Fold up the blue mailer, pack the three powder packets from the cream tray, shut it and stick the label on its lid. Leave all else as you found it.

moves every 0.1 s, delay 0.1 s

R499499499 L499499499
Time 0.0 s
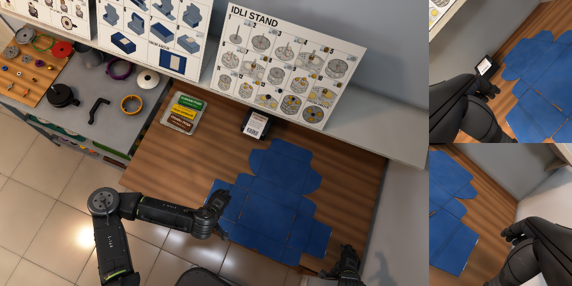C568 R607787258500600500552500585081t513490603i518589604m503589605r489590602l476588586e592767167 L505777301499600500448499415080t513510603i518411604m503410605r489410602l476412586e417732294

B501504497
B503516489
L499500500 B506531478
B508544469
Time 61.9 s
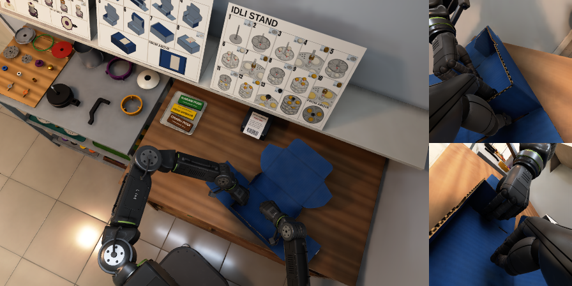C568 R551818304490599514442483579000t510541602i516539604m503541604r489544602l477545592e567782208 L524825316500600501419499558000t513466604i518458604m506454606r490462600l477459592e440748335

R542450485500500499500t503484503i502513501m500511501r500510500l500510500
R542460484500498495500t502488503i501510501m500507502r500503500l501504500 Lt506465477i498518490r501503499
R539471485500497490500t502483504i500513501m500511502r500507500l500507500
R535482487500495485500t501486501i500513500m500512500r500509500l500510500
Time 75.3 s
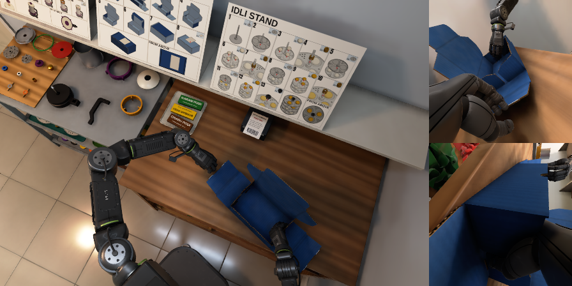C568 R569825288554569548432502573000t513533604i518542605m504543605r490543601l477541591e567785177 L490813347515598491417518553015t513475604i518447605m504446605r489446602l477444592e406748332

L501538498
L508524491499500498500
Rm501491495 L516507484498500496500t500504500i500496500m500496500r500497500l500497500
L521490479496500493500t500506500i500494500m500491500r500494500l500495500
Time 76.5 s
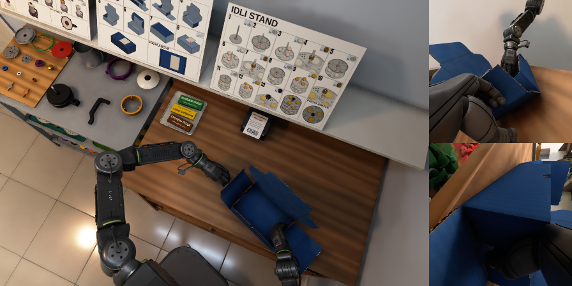C568 R569825287554569548432501573000t514533604i518543605m504542605r490542601l477540591e567785177 L506808331539589476425546547046t513489604i518433605m503426605r489432602l477430592e408757331

hold
L503498496r500498500
Lm500499500
Ri497478487 Lm501501500
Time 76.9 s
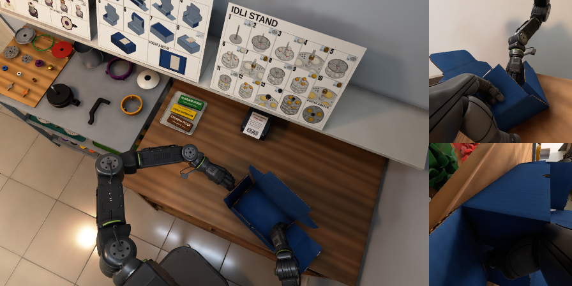C568 R569825288553569548432501573000t514533604i518543605m504542605r490542601l477540591e567785177 L508807328543587474427550546055t512493604i518429605m503422604r489428602l477426592e407759330

Lm501502501
Rt506533480 Lm501503501
hold
L500499498m500502500
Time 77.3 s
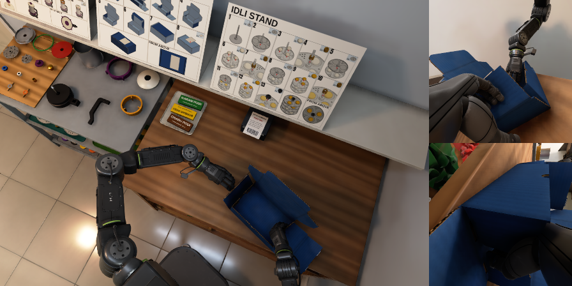C568 R569825288554569548432501573000t514533604i518543605m504542605r490542601l477540591e567785177 L508807329543587474427550546054t512494604i518429605m504426605r489428602l477426592e407759330

Lm500502500
hold
hold
L509500489498501497500t500502500i500496500m500498500r500497500l500498499e505512498
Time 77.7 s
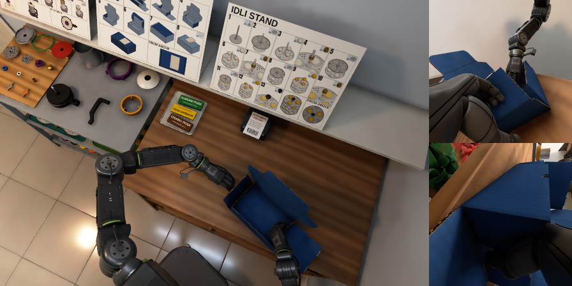C568 R569825288554569548432502573000t514533604i518543605m504542605r490542601l477540591e567785177 L508807328543587474427550546052t512494604i518429605m504428605r489428602l477426592e407759330

L518501480495502493500m500497500e510523495
L526503472494503492500t500508500i500489500m500492500r500492500l500494498e517532493
Rt506533480r500500501 L529505471495504493500i500489499r500494500l499494498e520530493
L527509474498504497500t500505500i500490499
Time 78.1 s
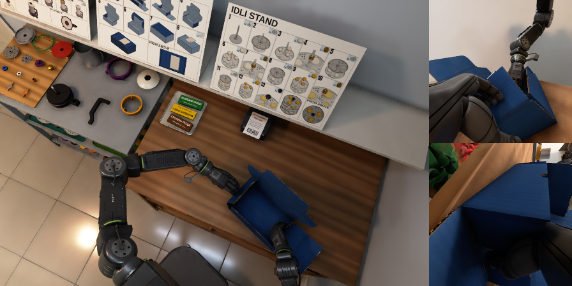C568 R569825288554569548432502573000t514533604i518543605m504542605r490542601l477540591e567785177 L515807321548582468432558545066t512500604i517421606m504421605r489421602l477420590e411767328

L524513478501504501500t500497500i501500500m500503500r500503500l500503501
Rr500498499l501498499 L520514482505504508500t500493501i500503501m500502500
L516512485509505514500t501482500i500510501m500504500r500505500l500504501
L514510488510504519500t502470497i499517500m500507500r500505500l499502500
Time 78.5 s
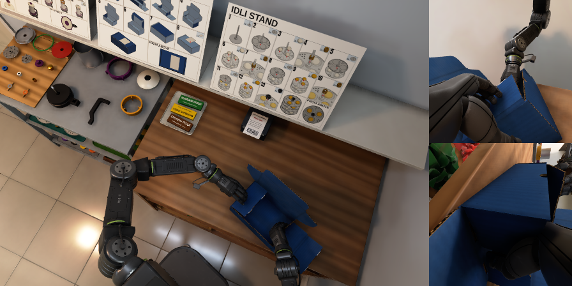C568 R569825288554569548432502573000t514533604i518543605m504542605r489542601l477540591e567785177 L521811315542585468431553550058t513494605i518422606m503423605r489424602l478425592e419769329

L512509491510504522500t502469494i500518499m500509500l499501500
L510508494508504523500t502473492i500519498m500513499r500507500l499503499
L508508496507504524500t501488496i500510499m500507499
L508510497506504524500i500511498m500511499r500508500l500506499
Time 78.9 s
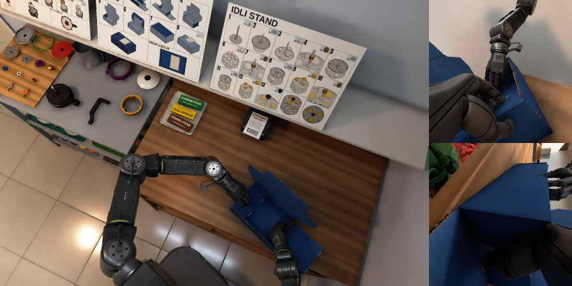C568 R569825288554569548432502573000t514533604i518543605m504542605r489542601l477540591e567785177 L523814314518595475424530558026t514473602i517436605m503433604r489431602l477431592e429762332

L508513498505505525500t500492498i500508499m500507500r500509500l500508499e544482502
L508517499504506525500t500490498i500506499l500507500
L507518500503508523500t500487497i500502500
L504517502502512516500t501482495i500505500m500504500l500505500
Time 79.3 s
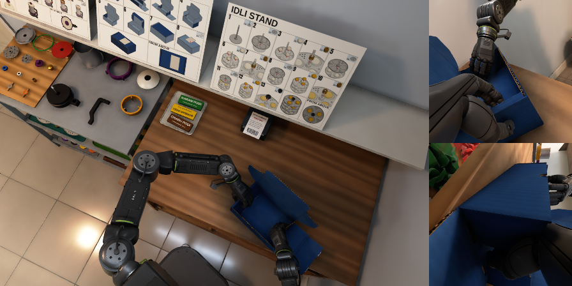C568 R569825288554569548432502573000t514533604i518543605m504542605r489542601l477540591e567785177 L525819314490597480423506564022t514475603i518442604m503439604r489438602l477438592e443757332

L501515504500515508500t501481493i500505499r500503499
L500511503499513503500t501480493i500507499m500505500l500504500
Lt500480492i500508498m500507498r500504499l500503500
Li499508498l500503500
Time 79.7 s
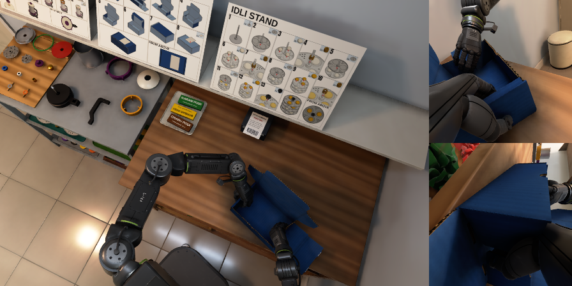C568 R569825288554569548432502573000t514533604i518543605m504542605r489542601l477540591e567785177 L524822316480596481432500574010t516468601i518446604m503445604r489441601l477443592e450759330

Li499508498m500506499l500503500
Rt505532481r501497499 Lt498493498i500504499m500502500l500503500
Lt498498500i500500501m500499501
Lt497501501i500498501
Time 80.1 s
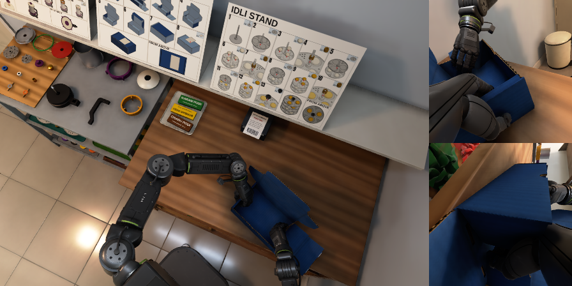C568 R569825287554569548432501573000t514533604i518543605m504542605r490541601l477540591e567785177 L524822315480596482433500574006t515467602i517448604m503448604r489443601l477446592e451759330

R500504499 L501501499500500500500t499490497i500502500m501500500
R500503499 L500500499502500501500t501477488i500510496m500505498r501502500
R500501499 L500499500503500503500t502475487i500512496r501503500
R500499499 L500499499504500503500t502474486i499513496m500508498l500502500
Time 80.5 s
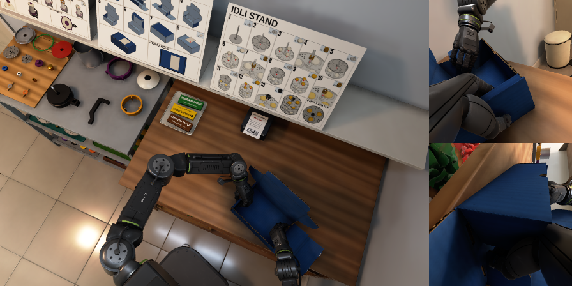C568 R569825287554569548432502573000t514533604i518543605m504542605r490541601l477540591e567785177 L524823316479596483433498574004t514465601i518448604m503448603r490445601l477447592e451759330

L501498499503500503500i499513495m500508497r500503500
L500499499502500502500t503475486i499515495m501509497r500503500l500503500
R499499499 Lt504473484i500517494m501511496l500503500
L499499499t504472483r500503499
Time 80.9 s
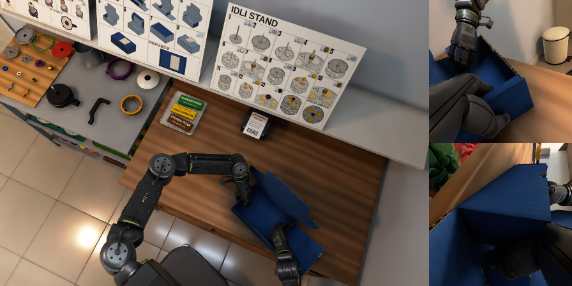C568 R570825287554569548432502574000t514533604i518543605m504542605r490541601l477540591e567785176 L524823316476596486433494574003t513465602i517448605m504448604r490448601l477449592e452758330

Rt504532481r500497498 Lt504471482i500517493m500511495r500503499
hold
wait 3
R497499499 L498500500
hold
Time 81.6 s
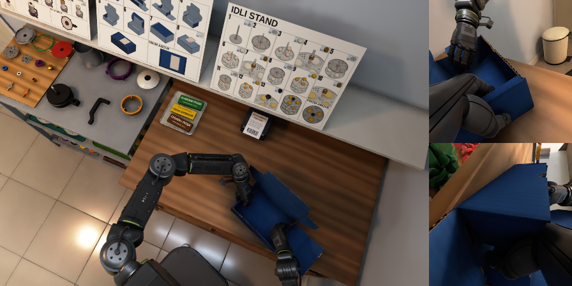C568 R569825287554569548432502574000t514533604i518543605m504542605r489540601l477540591e567785176 L524823316476596486433494574003t514465602i518449605m503449604r490449601l477450592e452758330

hold
Lm501512494l500502500
hold
Rt503532481i497477487r501496498
hold
Rl500499500 L499502499
L499507499t504471482l500503499
L499511500500500499500
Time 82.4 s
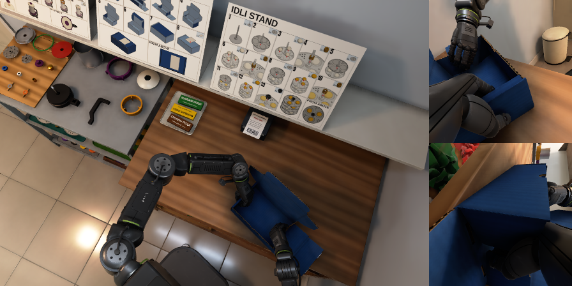C568 R569825287554569548432502574000t514533604i518543605m504542605r490540601l477540591e566785176 L524823316476596486433494574003t514465602i518449605m504449604r490449601l477450592e452758330

L499514499499500499500
L498515500
Lt504469480i499518492m500509497r500502500
L498512500
